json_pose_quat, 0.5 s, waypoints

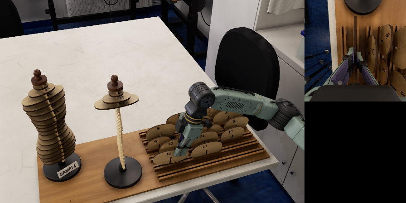R 312 585 85, -14 22 -97, 85 52 0, 4. Base. Camera -486 493 950, 76 18 -62, 23 -97 0
{"arm": {"position": [0.312, 0.585, 0.085], "rotation": [0.114, -0.485, -0.865, -0.063], "gripper": 0.004}, "base": [0.000, 0.000, 0.000]}

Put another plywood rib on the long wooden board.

{"arm": {"position": [0.311, 0.585, 0.078], "gripper": 0.000}}
